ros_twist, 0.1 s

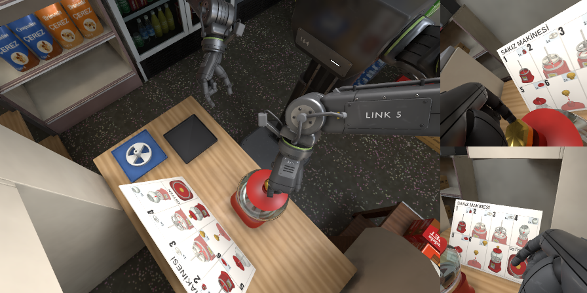R 457 -76 1194, -2 65 -76, 100 3 0, 33, tips 13 8 105, 13 71 106, 5 37 63, -9 34 56, -18 33 50. L 513 185 1168, -1 0 -100, -83 -56 1, 21, tips 11 -16 104, 12 -62 105, 6 -38 53, -9 -36 47, -18 -35 42. Base. Camera 682 199 1667, -25 -31 -92, -77 64 -1

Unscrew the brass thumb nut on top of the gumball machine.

right_twist: {linear: {x: 0.001, y: 0.010, z: 0.000}, angular: {x: 0.00, y: 0.00, z: 0.00}}
right_gripper: {position: 0.034}
right_thumb: {thumb_x: 0.000, thumb_y: 0.000, thumb_z: 0.000}
right_index: {index_x: 0.000, index_y: 0.000, index_z: 0.000}
right_middle: {middle_x: 0.000, middle_y: 0.000, middle_z: 0.000}
right_ring: {ring_x: 0.000, ring_y: 0.000, ring_z: 0.000}
right_little: {little_x: 0.000, little_y: 0.000, little_z: 0.000}
left_twist: {linear: {x: 0.003, y: 0.008, z: 0.000}, angular: {x: -0.04, y: 0.00, z: -2.09}}
left_gripper: {position: 0.027}
left_thumb: {thumb_x: 0.009, thumb_y: 0.034, thumb_z: 0.000}
left_index: {index_x: -0.001, index_y: -0.045, index_z: 0.000}
left_middle: {middle_x: 0.000, middle_y: 0.010, middle_z: 0.030}
left_ring: {ring_x: 0.002, ring_y: 0.012, ring_z: 0.023}
left_little: {little_x: -0.003, little_y: 0.000, little_z: 0.010}
cmd_vel: {linear: {x: 0.000, y: 0.000}, angular: {z: 0.00}}
